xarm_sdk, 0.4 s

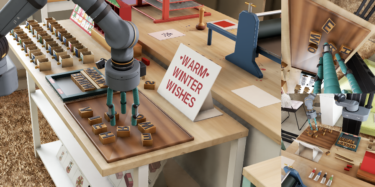R 414 -308 61, 10 19 -98, -42 -88 -21, 58. Base. Camera -115 -1456 766, 41 80 -44, 89 -45 1
arm.set_servo_cartesian([413.9, -307.6, 60.7, -167.9, -0.5, -25.5])
arm.set_gripper_position(385)
base.move(0.0, 0.0, 0.0)

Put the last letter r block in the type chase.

arm.set_servo_cartesian([413.6, -305.8, 59.0, -168.0, -0.6, -25.6])
